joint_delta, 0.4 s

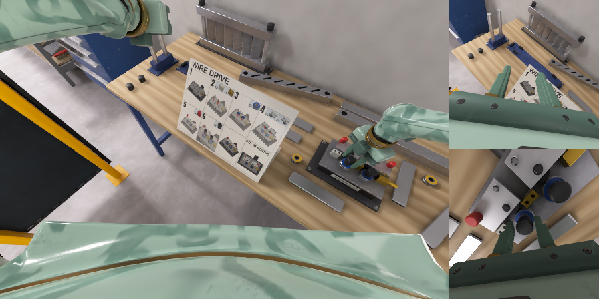R joints 79 67 -111 94 99 -67 -61, 397 -422 104, 0 0 -100, -94 -34 0, 35. L joints 94 46 -85 118 68 -94 -76, 564 180 430, 82 0 -57, 0 -100 0, 46. Torso joints 440. Base. Camera 102 2 660, 50 2 -87, 3 -100 0

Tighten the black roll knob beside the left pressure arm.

R472505538502495484028500 L500500500500500501500500 B500500500
